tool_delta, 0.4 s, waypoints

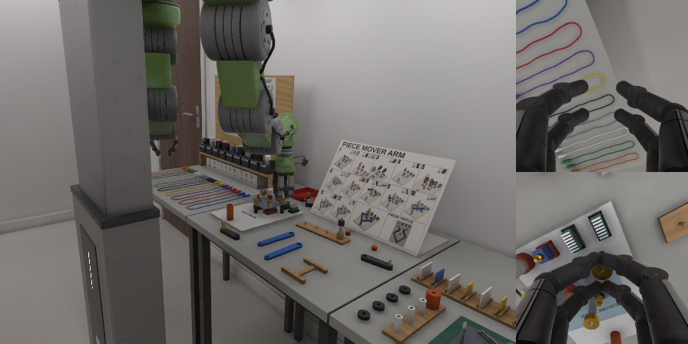R 96 405 1213, 0 100 0, 25 0 -97, 0, tips 19 -8 147, 18 4 145, -18 6 146, -18 -7 146. L -372 286 1389, 0 100 0, -98 0 -21, 30, tips 18 23 147, 18 -23 147, -18 -23 146, -18 23 147. Base. Camera 480, 0 25 97, 100 -2 0

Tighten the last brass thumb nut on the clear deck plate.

R500500500500500385501t500504498i500499500m500495498r500503499 L501500500500500500499t500500500i500500500m500500500r500499500 B499500500
